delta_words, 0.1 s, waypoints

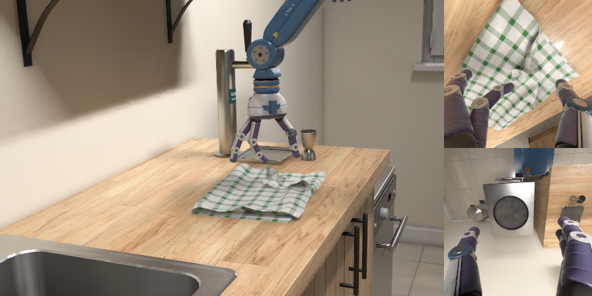R 375 6 1959, 0 100 0, -41 0 -91, 126, tips 0 -75 146, 12 74 147, -12 74 147. L 94 357 1396, 0 100 -3, 95 1 33, 103, tips 0 73 145, 12 -81 142, -12 -13 146. Camera 1340, -1 23 97, 100 4 0

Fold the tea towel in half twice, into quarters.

R away 1 tipaway 0 L right 8 away 18 tipnear 3 cw 8 open 4t500501500i500494497m500500500
